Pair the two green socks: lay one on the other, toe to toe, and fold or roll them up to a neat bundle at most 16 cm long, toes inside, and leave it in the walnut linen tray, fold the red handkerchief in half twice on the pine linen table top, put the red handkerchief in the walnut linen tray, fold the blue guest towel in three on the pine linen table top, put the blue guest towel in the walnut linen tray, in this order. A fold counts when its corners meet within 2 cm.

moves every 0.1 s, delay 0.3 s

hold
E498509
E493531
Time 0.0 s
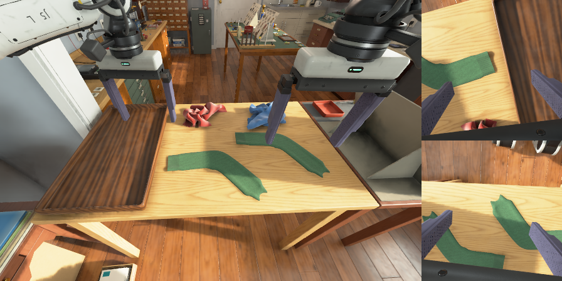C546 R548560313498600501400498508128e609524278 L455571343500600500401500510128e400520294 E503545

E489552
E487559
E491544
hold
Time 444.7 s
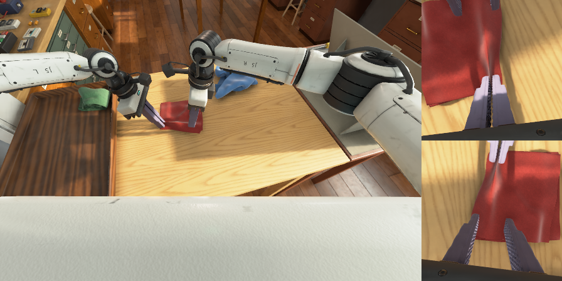C560 R485617341479598502504498600042e562548304 L453623339530595501495503400004e386535286 E500560

R494492508 L500499500513501499500
R494492507 L501499499513501499500
R495492508500500500505 L500500499514500500500
R495492508 L500499499514500500500
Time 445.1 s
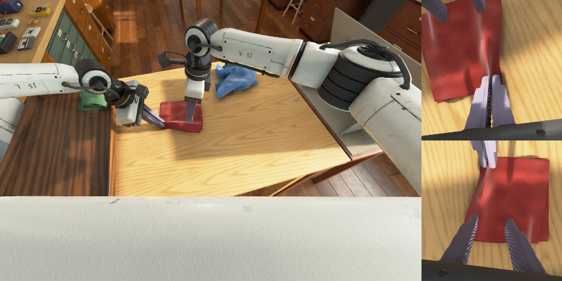C560 R482613344478598502503498600045e558546305 L453623339530593520494523403004e381533281 E500560

R495492508 L500500499513500500500
R495492507 L500499500513500500500
R497495505 L500500501508500500500
L500500501
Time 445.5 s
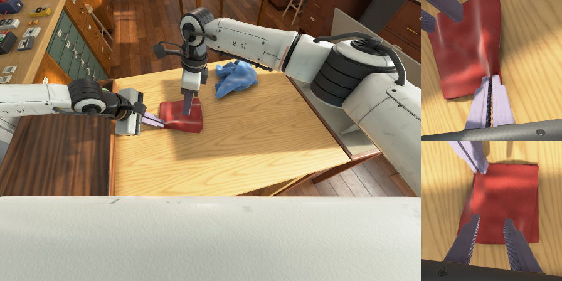C560 R480609348479598502503499600040e554544305 L453622338531587539494542410004e376534275 E500560

hold
hold
L500501501501500500500
hold
hold
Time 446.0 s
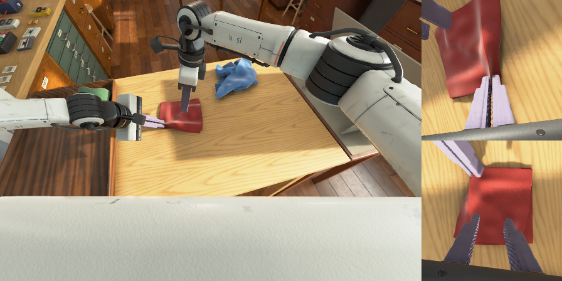C560 R479607349478598502503499600040e551542305 L453622338531583546494550414004e373537272 E500560

hold
R501500500 L501500500 B499500502
R502500500 B499500504
R502500500 L502500501500501500500 B500500506
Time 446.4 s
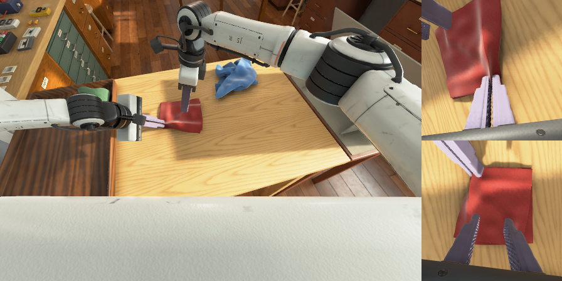C560 R479608349478598502503498600040e551542305 L453622338531582547494551414004e373537272 E500560

R503500501500501500500 L503501502 B501500507
R505501502 L505501502500501500500 B500500509
R507500502500501500500 L506500502500502500500 B500500511
R508500501500502500500 L507500502 B500500513
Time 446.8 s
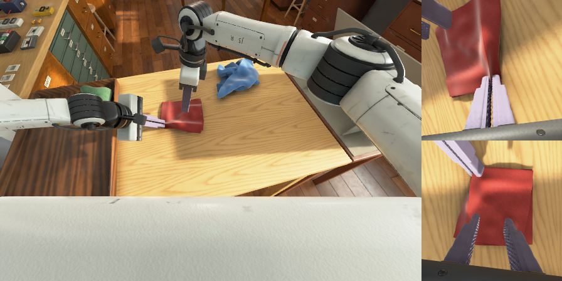C560 R480607349478598502504498600040e552542305 L454622338532582547494551414004e374537273 E500560

R510500501500503500500 L509500503500502500500 B500500514
R511501501 L511500504500502500500e506497509 B500500515
R513500502500502500500 L511500504500503500500 B500500517
R514500502500503500500 L513500504500503500500 B500500519
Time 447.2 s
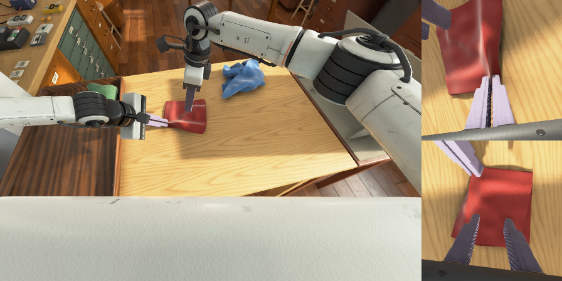C560 R483608350478598503506498600040e555542305 L457622339533583546492551414004e375537275 E500560

R515500502500504500500 L514500505500503500500 B500500520
R516500501500504500500 L515500505500504500500 B500500520
R518500501500504500500 L517500504500504500500 B500500521
R519500501500504500500 L518500504501504500500 B500500522
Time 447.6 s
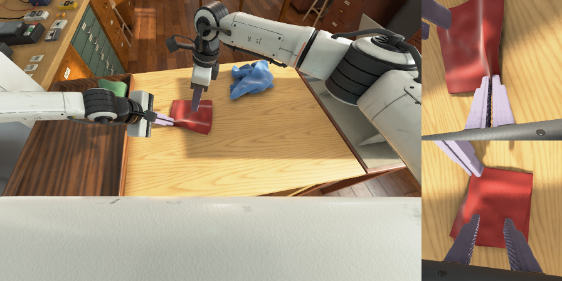C560 R489608350479598504510498599040e561543304 L462622341535583544488551415004e379537279 E500560

R519500501500504500500 L518500504501504500500 B500500523
R520500501500504500500 L519500505500504500500 B500500524
R521500501500504500500 L520500505500504500500 B500500524
R521500500499504500500 L520500504500505500500e514498512 B500500524
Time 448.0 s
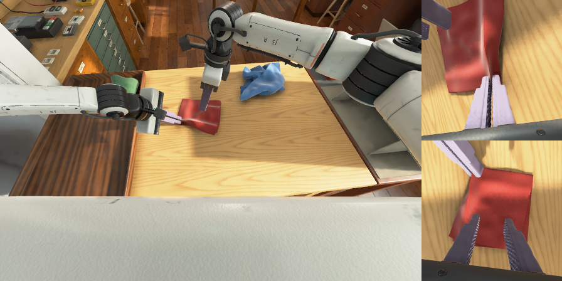C560 R497608351479598506517498599040e569543304 L469622343537583542483551416004e384537284 E500560

R522500499499504500500 L521500503500505500500 B500500524
R522501499500505500500 L521500503500504500500 B500500524
R522501499500505499500 L521500503500504500500 B500500524
R522500498500505500500 L521500502500505500500e515497511 B500500523
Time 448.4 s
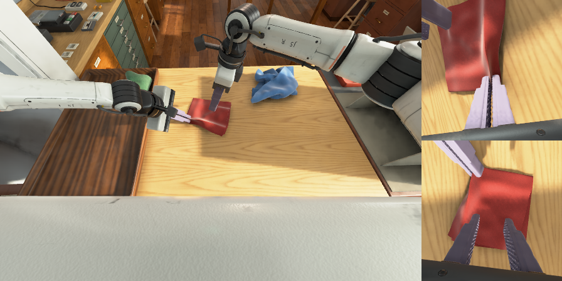C560 R506609351479598507523498597040e577544302 L478623345540583539477551417004e390538290 E500560

R522500498500504500500 L521500502501505499500 B500500523
R522500498499504500500 L521500502501505500500 B500500522
R520499497499504500500 L520500501500504500500 B500500521
R520500497500505500500 L520500501500504500500 B500500520
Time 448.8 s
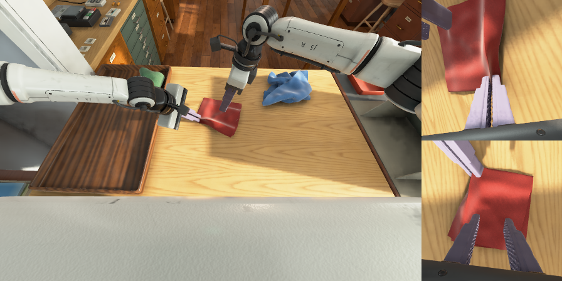C560 R516608349480598509530498595040e586543299 L487623346543583537471551419004e397537295 E500560

R519500497500505500500 L519500500500504500500 B500500519
R518500497500504500500 L518500500500504500500 B500500518
R517500497500503500500 L517500500500504500500 B500500517
R516500496500503500500 L516500500500504500500 B500500516
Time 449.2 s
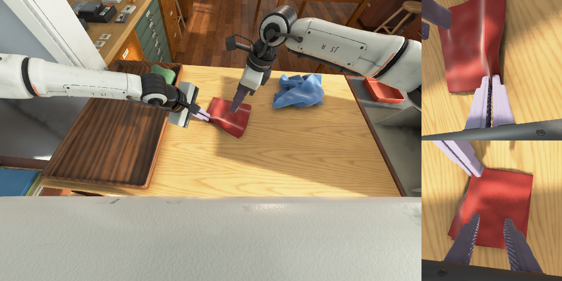C560 R524608348480598510536498593040e593543296 L496622346545583534466551421004e403537298 E500560

R516501496499503500500 L515501500500503500500 B500500514
R514501497499503500500 L514500500500503499500e512499505 B500500512
R513500497500503499500 L513500499500503500500 B500500510
R511500497500503499500 L511500499501502500500 B500500508
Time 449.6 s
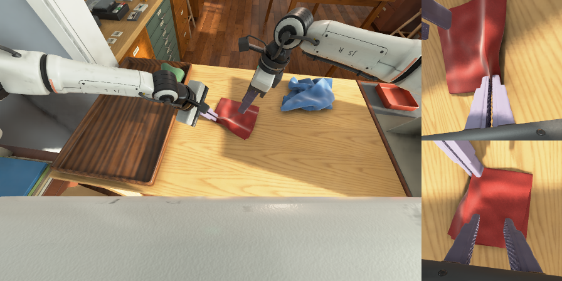C560 R532608346480597511541498591040e600543293 L503622346547583531461551423004e408538301 E500560

R510500498500502500500 L510500499500502500500 B500500507
R508500498 L508501500500502500500 B500500505
R506500498500501500500 L506500500 B500500503
R505500498 L505500499500501500500
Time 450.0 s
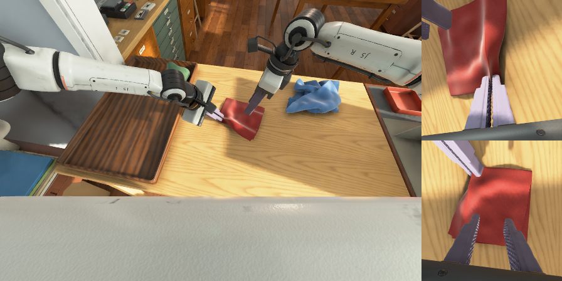C560 R537608345482598511545498589040e603542290 L508622346548583529459551424004e413537302 E500560

R504500499500501500500 L504500499
R503500500 L503500500
R502500500500501500500 L502501500
hold
